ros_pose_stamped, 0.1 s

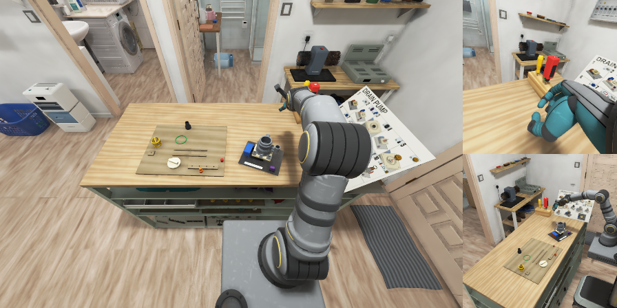R 622 -79 212, 42 32 -85, 59 -81 -2, 4, tips 15 27 90, 15 51 92, 6 36 62. Base. Head 0 53. Camera 14 159 675, 60 0 -80, 0 -100 0
pose: {position: {x: 0.6225, y: -0.0791, z: 0.2122}, orientation: {x: -0.916, y: -0.294, z: -0.256, w: 0.093}}
gripper: {position: 0.0043}
thumb: {thumb_x: 0.0149, thumb_y: 0.0270, thumb_z: 0.0904}
index: {index_x: 0.0151, index_y: 0.0514, index_z: 0.0919}
middle: {middle_x: 0.0057, middle_y: 0.0364, middle_z: 0.0620}
base: {forward: 0.0000, left: 0.0000, turn_left: 0.000}
head: {pan: -0.001, tilt: 0.924}

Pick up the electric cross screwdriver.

pose: {position: {x: 0.6358, y: -0.0706, z: 0.2184}, orientation: {x: -0.930, y: -0.209, z: -0.294, w: 0.067}}
gripper: {position: 0.0039}
thumb: {thumb_x: 0.0149, thumb_y: 0.0279, thumb_z: 0.0905}
index: {index_x: 0.0153, index_y: 0.0510, index_z: 0.0919}
middle: {middle_x: 0.0057, middle_y: 0.0365, middle_z: 0.0616}
base: {forward: -0.0001, left: 0.0000, turn_left: 0.000}
head: {pan: 0.001, tilt: 0.924}
